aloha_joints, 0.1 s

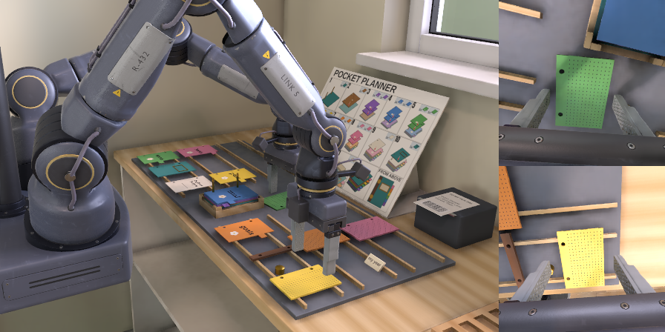R joints 15 29 -10 106 -22 39 -6, 419 -364 69, 0 0 -100, 1 -100 0, 83. L joints -8 75 30 61 -53 67 -122, 572 -30 26, 0 0 -100, -14 99 0, 83. Torso joints 480. Base. Camera -88 -1059 552, 45 82 -35, 88 -48 1
[-0.144, 1.301, 0.518, 1.068, -0.931, 1.171, -2.131, 0.76, 0.255, 0.509, -0.167, 1.851, -0.392, 0.684, -0.111, 0.75, 0.480, 0.000, 0.000, 0.000]

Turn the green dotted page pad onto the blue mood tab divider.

[-0.144, 1.305, 0.517, 1.066, -0.932, 1.168, -2.131, 0.76, 0.255, 0.509, -0.167, 1.851, -0.392, 0.684, -0.112, 0.75, 0.480, 0.000, 0.000, 0.000]
